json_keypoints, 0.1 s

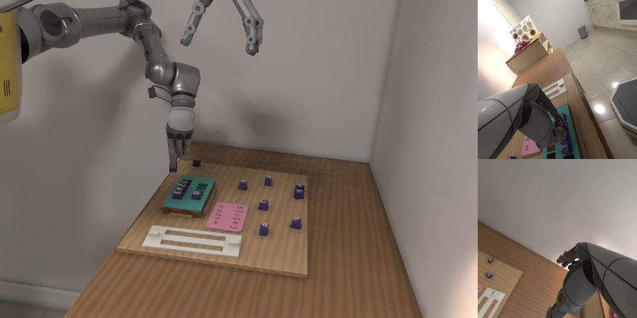R 630 6 1322, 0 0 -100, 100 0 0, 104, tips 9 -10 133, 25 112 135, 7 113 135, -11 113 131. L 432 316 957, -1 0 -100, -37 93 0, 6, tips 16 -35 134, 17 -67 135, 7 -49 68, -11 -46 60. Base. Camera 901 -885 1431, -22 92 -33, 96 27 9
{"right": {"points": [630.1, 6.2, 1441.6, 567.9, 6.0, 1321.8, 691.6, 6.1, 1321.4], "thumb": [8.8, -9.9, 133.1], "index": [24.9, 112.2, 134.9], "middle": [6.5, 112.7, 135.3], "ring": [-11.4, 113.1, 131.4]}, "left": {"points": [432.5, 316.1, 1077.1, 426.9, 328.2, 957.1, 436.4, 304.0, 957.1], "thumb": [16.1, -35.4, 134.0], "index": [16.8, -66.7, 135.1], "middle": [7.1, -48.5, 67.9], "ring": [-11.0, -46.4, 60.3]}, "base": [0.0, 0.0, 0.000]}

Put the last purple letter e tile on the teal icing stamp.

{"right": {"points": [630.1, 6.1, 1441.5, 568.1, 6.0, 1321.6, 691.8, 6.0, 1321.4]}, "left": {"points": [436.4, 325.9, 1078.1, 430.4, 334.4, 958.1, 440.4, 317.1, 958.1], "thumb": [16.0, -46.3, 131.0], "index": [18.2, -56.7, 132.2], "ring": [-11.0, -46.1, 60.1]}}
